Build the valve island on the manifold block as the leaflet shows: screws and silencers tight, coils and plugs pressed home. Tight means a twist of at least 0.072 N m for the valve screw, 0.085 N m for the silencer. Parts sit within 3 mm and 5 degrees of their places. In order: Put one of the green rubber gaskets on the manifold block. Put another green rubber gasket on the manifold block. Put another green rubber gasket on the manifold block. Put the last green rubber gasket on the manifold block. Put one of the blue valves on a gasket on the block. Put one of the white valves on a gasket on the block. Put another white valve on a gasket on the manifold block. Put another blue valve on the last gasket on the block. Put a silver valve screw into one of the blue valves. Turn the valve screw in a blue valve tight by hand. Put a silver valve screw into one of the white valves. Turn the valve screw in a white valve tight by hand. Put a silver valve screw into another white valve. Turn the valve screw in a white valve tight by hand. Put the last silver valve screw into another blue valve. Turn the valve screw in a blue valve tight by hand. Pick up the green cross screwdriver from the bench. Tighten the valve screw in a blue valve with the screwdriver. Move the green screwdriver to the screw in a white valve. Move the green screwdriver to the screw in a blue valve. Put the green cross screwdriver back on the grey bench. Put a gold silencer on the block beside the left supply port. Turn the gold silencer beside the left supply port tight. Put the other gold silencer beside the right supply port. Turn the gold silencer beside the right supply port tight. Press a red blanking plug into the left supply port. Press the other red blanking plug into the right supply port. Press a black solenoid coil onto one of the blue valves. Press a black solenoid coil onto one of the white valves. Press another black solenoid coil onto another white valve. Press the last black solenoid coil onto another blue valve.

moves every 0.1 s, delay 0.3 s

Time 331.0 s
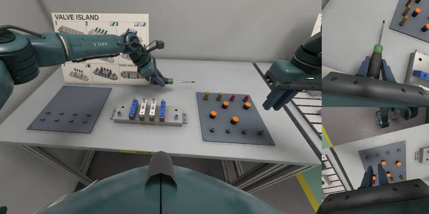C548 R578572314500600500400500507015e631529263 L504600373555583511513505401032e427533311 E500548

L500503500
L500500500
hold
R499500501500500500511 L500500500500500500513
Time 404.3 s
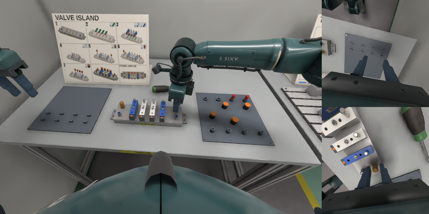C548 R518598338501600501519499598026e585533309 L399573327500600500400500507045e370527257 E500548

R500500500500449500500
R500500500500449500500e500499500
R500500500500449500500
R500500500500448500500
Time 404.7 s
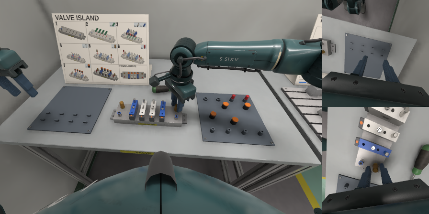C548 R517598338500600501444499583026e585534309 L399573327500600500400500507045e370527257 E500548

R500500500500448500500
R500500500500449500500
R500500500500449500500
R500501500500452500500
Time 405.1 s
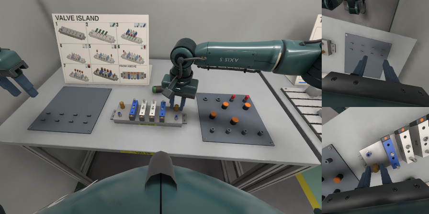C548 R517599338500600501402500519026e585535309 L399573327500600500400500507045e370527257 E500548

R500506500500470500500
R500511500500489500500
R500509500
hold
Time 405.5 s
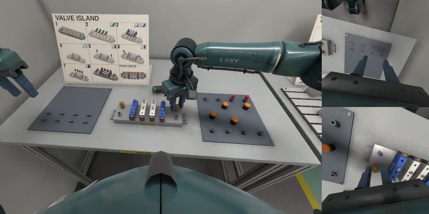C548 R517599338500600501415500447026e585536309 L399573327500600500400500507045e370527257 E500548

hold
R500500500500500500474
hold
hold
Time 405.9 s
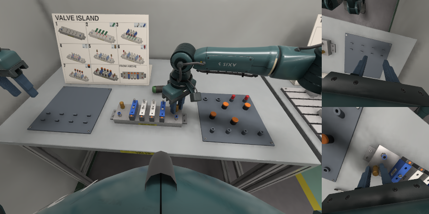C548 R517602338500600501421500439026e585537309 L399573327500600500400500507045e370527257 E500548

hold
R500500500500504500500
R500500500500521500500e499495500
R500500500500540499500
